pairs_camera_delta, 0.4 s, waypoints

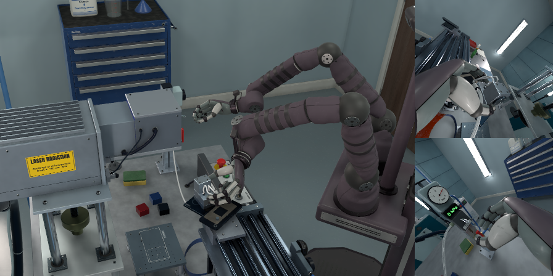R -39 -83 2062, -78 58 -24, -56 -48 68, 20, tips 15 25 140, 21 59 141, 4 59 140, -12 60 136, -27 63 121. L -3 164 1491, -87 46 -18, -44 -54 72, 54, tips 14 -8 140, 24 -75 140, 7 -79 140, -9 -34 62, -22 -33 55. Camera 2103, 3 -83 -56

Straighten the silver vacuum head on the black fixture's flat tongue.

R: position x=+0 y=+0 z=+0 thumb thumb_x=+0 thumb_y=+0 thumb_z=+0 index index_x=+0 index_y=+0 index_z=-1 middle middle_x=+0 middle_y=+0 middle_z=+0 | L: position x=-6 y=-10 z=+2 rotation rx=+0.1 ry=-0.2 rz=+0.3 grip=-15 thumb thumb_x=+4 thumb_y=-43 thumb_z=-12 index index_x=-3 index_y=+23 index_z=-6 middle middle_x=-1 middle_y=+25 middle_z=-8 ring ring_x=+0 ring_y=-1 ring_z=-3 little little_x=-1 little_y=-1 little_z=-3
